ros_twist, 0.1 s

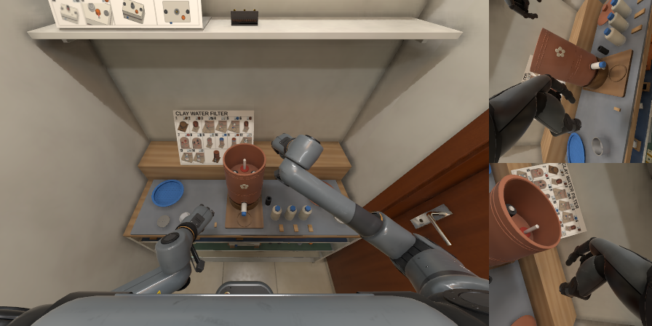R 561 -154 407, 31 -34 -89, 86 49 11, 23, tips 17 19 124, 26 74 125, 6 44 75, -13 40 66. L 365 164 253, 34 30 -89, -81 58 -12, 20, tips 17 -21 124, 26 -72 125, 6 -44 74, -13 -40 66. Base. Head 0 50. Camera 127 0 875, 64 0 -77, 0 -100 0

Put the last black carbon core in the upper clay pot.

right_twist: {linear: {x: -0.006, y: -0.043, z: -0.047}, angular: {x: -0.03, y: -0.02, z: 0.71}}
right_gripper: {position: 0.023}
right_thumb: {thumb_x: 0.000, thumb_y: 0.000, thumb_z: 0.000}
right_index: {index_x: 0.000, index_y: 0.000, index_z: 0.000}
right_middle: {middle_x: 0.000, middle_y: 0.000, middle_z: 0.000}
right_ring: {ring_x: 0.000, ring_y: 0.000, ring_z: 0.000}
left_twist: {linear: {x: 0.000, y: 0.000, z: 0.000}, angular: {x: 0.00, y: 0.00, z: 0.00}}
left_gripper: {position: 0.020}
left_thumb: {thumb_x: 0.000, thumb_y: 0.000, thumb_z: 0.000}
left_index: {index_x: 0.000, index_y: 0.000, index_z: 0.000}
left_middle: {middle_x: 0.000, middle_y: 0.000, middle_z: 0.000}
left_ring: {ring_x: 0.000, ring_y: 0.000, ring_z: 0.000}
cmd_vel: {linear: {x: 0.000, y: 0.000}, angular: {z: 0.00}}
head: {pan: 0.00, tilt: 0.00}
